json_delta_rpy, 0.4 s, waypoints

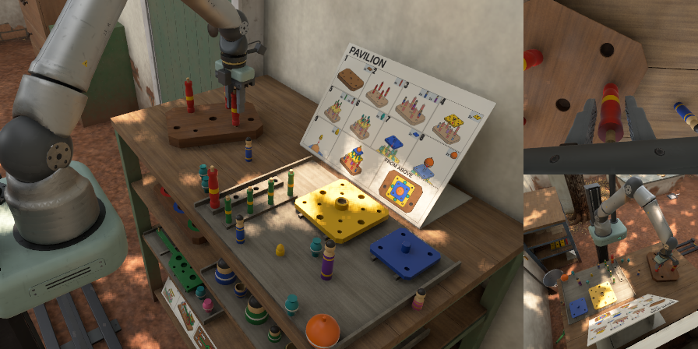R 567 224 956, -1 0 -100, 15 -99 0, 33. Base. Camera -2 -743 1533, 46 67 -59, 83 -56 0

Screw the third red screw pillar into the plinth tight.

{"arm": {"position": {"x": -0.6, "y": 0.4, "z": 0.2}, "rotation": {"roll": -0.1, "pitch": -0.1, "yaw": 45.3}}, "base": {"forward": 0.0, "left": 0.3, "turn_left": 0.0}}
